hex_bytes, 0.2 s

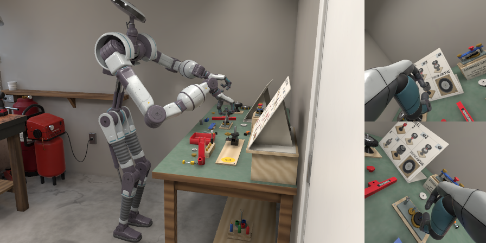R 298 528 2189, 3 100 0, 99 -3 11, 1, tips 25 43 132, 27 74 134, 9 54 90. L 320 402 2451, 45 89 -2, -89 45 4, 7, tips 24 -39 134, 27 -77 135, 9 -54 93. Base. Camera 1455, 0 25 97, 100 0 0

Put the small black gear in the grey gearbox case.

75A8636D57667F5810F2E8008008008008008008017FD80C800800800800800800F2B800800800800800800800800800800800800
